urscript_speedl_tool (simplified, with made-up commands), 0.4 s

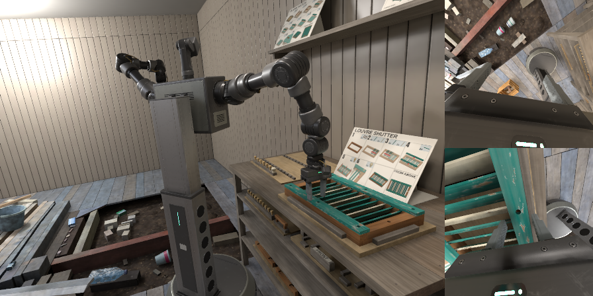R 333 466 941, 0 100 0, -95 0 -30, 52. L -434 92 1869, 0 100 0, 84 0 -54, 110. Base. Camera 560, -3 24 97, 99 11 0

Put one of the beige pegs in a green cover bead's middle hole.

right: speedl(in_tool([-0.134, -0.113, -0.023, 0.00, 0.01, -0.36]), a=5)
right: rq_move(171)
left: speedl(in_tool([0.000, 0.000, 0.000, 0.00, 0.00, 0.00]), a=5)
left: rq_move(0)
set_base([0.000, 0.000, 0.000])
